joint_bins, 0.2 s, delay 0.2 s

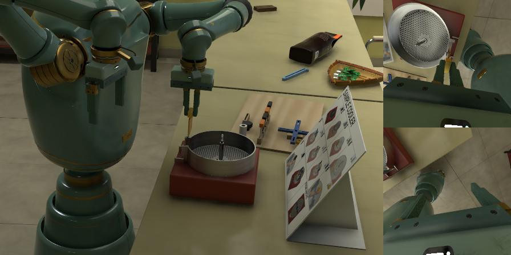R joints 30 141 -5 136 164 -85 50, 280 -338 310, 0 0 -100, 0 -100 0, 110. L joints 111 8 -91 107 136 -107 57, 365 -31 206, 0 1 -100, -97 -25 0, 13. Torso joints 295. Base. Camera 958 -1521 897, -33 84 -42, 92 39 5

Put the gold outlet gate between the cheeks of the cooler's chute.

128 128 127 128 128 128 128 255 128 127 128 128 128 128 128 0 128 128 128 128
